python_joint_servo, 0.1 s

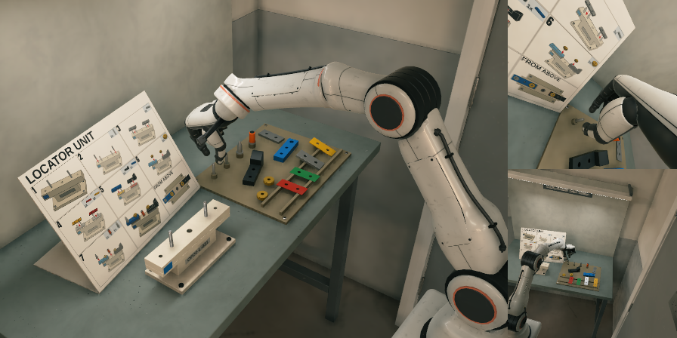R joints 3 32 82 -35 32 7, 819 -86 81, 4 -26 -96, 100 -6 5, 15, tips 21 41 176, 22 92 178, 9 62 105, -14 57 94, -31 56 84. Torso joints 455. Camera -33 748 882, 52 -62 -58, -76 -65 0
arm.servo_j([0.053, 0.566, 1.423, -0.615, 0.557, 0.128])
arm.gripper.move(0.015)
arm.move_thumb(0.021, 0.041, 0.176)
arm.move_index(0.022, 0.092, 0.178)
arm.move_middle(0.009, 0.062, 0.105)
arm.move_ring(-0.014, 0.057, 0.094)
arm.move_little(-0.031, 0.056, 0.084)
torso.move(0.455)

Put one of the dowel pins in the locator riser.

arm.servo_j([0.054, 0.575, 1.424, -0.618, 0.547, 0.137])
arm.move_index(0.021, 0.092, 0.178)
arm.move_middle(0.009, 0.062, 0.104)
arm.move_little(-0.030, 0.055, 0.084)
